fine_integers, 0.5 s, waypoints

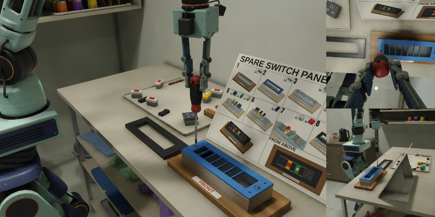R 404 -365 264, 1 0 -100, 31 -95 0, 31. Base. Camera -70 -933 545, 49 76 -44, 82 -56 -6
40438,-36482,26442,31008,4967,114,3073,0,0,0

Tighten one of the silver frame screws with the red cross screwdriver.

39961,-36042,26442,23366,20975,96,2153,-9,-17,0
